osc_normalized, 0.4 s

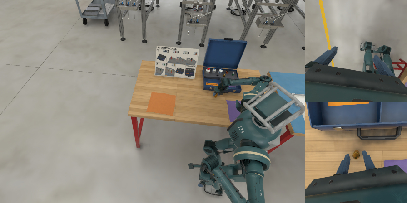R 230 -477 44, 9 -23 -97, -93 -37 0, 39. L 289 352 216, 0 0 -100, 0 -100 0, 110. Base. Camera 469 713 1272, 20 -59 -79, -95 -31 0

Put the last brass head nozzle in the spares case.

[-0.001, 0.000, -0.046, 0.000, 0.000, 0.000, 0.30, 0.000, 0.000, 0.000, 0.000, 0.000, 0.000, -1.00, 0.000, 0.000, 0.000]
